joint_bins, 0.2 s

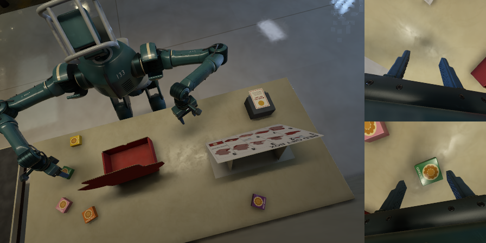R joints 111 71 -110 107 -93 85 -105, 450 -385 76, 13 -11 -99, -65 -76 0, 82. L joints 112 79 -92 130 -84 100 -104, 347 325 147, 15 7 -99, 42 -91 0, 60. Torso joints 300. Base. Camera 691 303 962, -38 -1 -93, 20 97 -10

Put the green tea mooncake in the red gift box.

117 132 124 128 119 114 110 190 128 128 128 128 128 129 128 139 128 128 128 128
